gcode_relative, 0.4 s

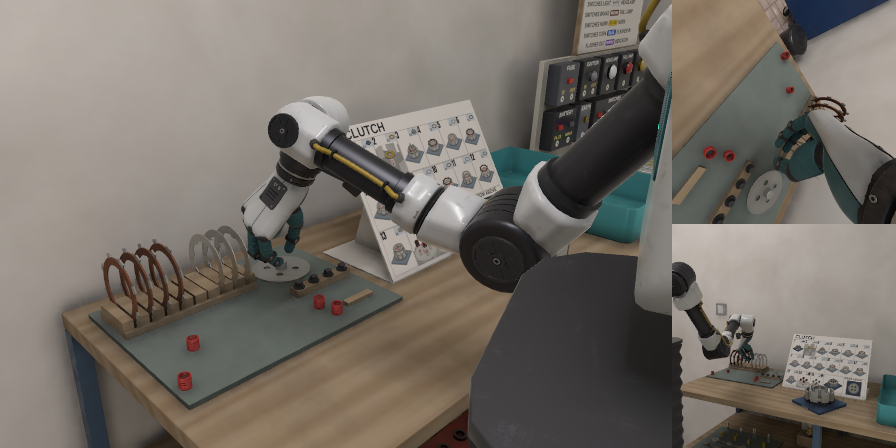R 553 -339 121, 19 -48 -86, 44 82 -36, 11, tips 15 34 124, 24 60 125, 6 60 125, -10 40 66, -22 39 59. Base. Camera 84 389 512, 42 -83 -37, -89 -46 -1

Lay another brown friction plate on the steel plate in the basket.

G91 G1 X70.7 Y90.5 Z12.7 A5.2 B-14.9 C6.5 S11.0
